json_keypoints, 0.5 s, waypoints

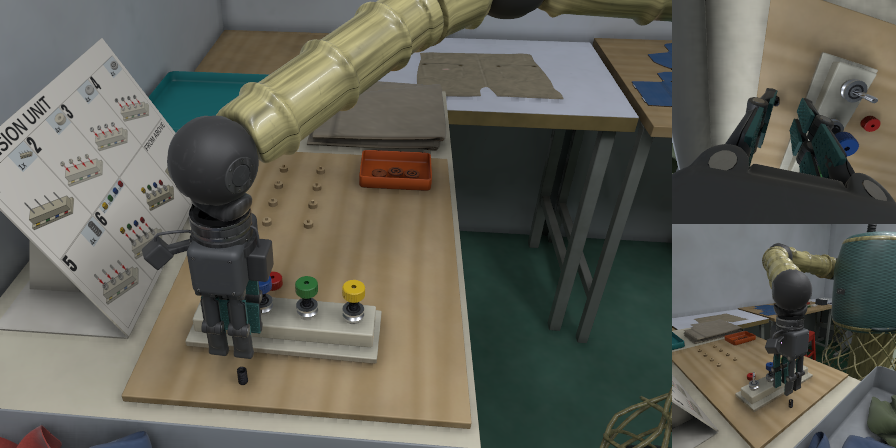R 720 414 888, 0 0 -100, 30 -95 0, 30. Base. Camera 374 843 1426, 36 -73 -58, -90 -44 0
{"arm": {"points": [719.4, 414.3, 1008.3, 712.0, 437.9, 888.2, 727.2, 390.1, 888.4]}, "base": [0.0, 0.0, 0.000]}

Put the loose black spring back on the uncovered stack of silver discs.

{"arm": {"points": [710.0, 422.9, 970.4, 702.5, 446.8, 850.4, 717.7, 399.1, 850.4]}, "base": [0.1, 0.0, 0.000]}
